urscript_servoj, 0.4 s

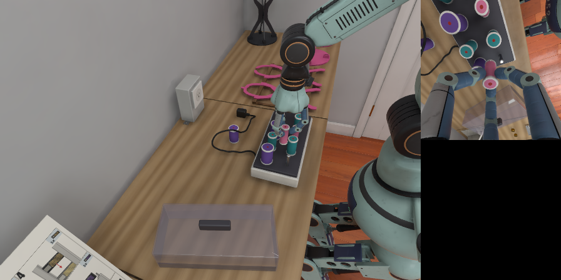R joints -7 -15 133 -2 50 -120, 264 29 187, 1 -1 -100, -62 78 -1, 17, tips 0 -17 145, 14 7 145, -15 9 146. Torso joints 155. Base. Camera 193 627 716, 34 -64 -69, -92 -39 -9
servoj([-0.1196, -0.2697, 2.3287, -0.0403, 0.8811, -2.0993])
rq_move(224)
set_thumb([0.000, -0.017, 0.145])
set_index([0.014, 0.007, 0.145])
set_middle([-0.015, 0.009, 0.146])
set_torso([0.155])
set_base([0.000, 0.000, 0.0000])

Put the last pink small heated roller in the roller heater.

servoj([-0.1900, -0.2701, 2.4147, -0.0508, 0.8048, -2.0204])
rq_move(250)
set_thumb([0.000, -0.003, 0.139])
set_index([-0.003, -0.001, 0.135])
set_middle([0.002, -0.004, 0.135])
